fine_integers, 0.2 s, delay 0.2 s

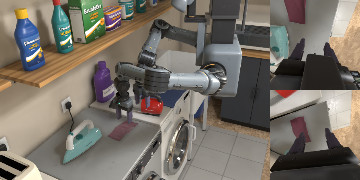R 409 112 193, 0 0 -100, -92 39 0, 60. L 476 273 193, 0 0 -100, -92 40 0, 60. Base. Camera 119 1432 1042, 21 -85 -49, -98 -21 -5
40896,11213,19274,17298,-26203,39,6017,47612,27300,19311,-17194,26287,-61,6031,0,0,0

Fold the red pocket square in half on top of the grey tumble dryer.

done
